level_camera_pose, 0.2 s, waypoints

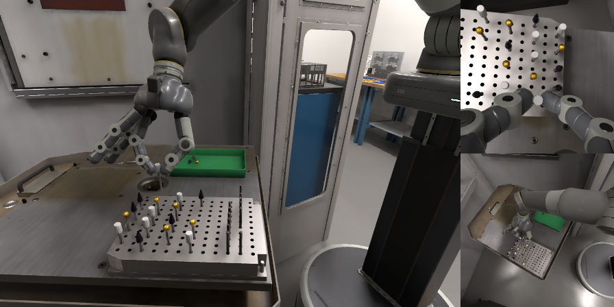R -146 221 436, -9 89 -45, -100 -8 4, 6, tips 0 -16 175, 30 113 166, 0 13 178, -30 113 166. Base. Camera 359, 0 41 91, 100 0 0
R464555359491589455400492504006t500500500i500500500m500500500r500500500 B500500500

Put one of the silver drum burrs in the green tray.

R464555359491589455400492504000t500510496i500492505m500485494r500492505
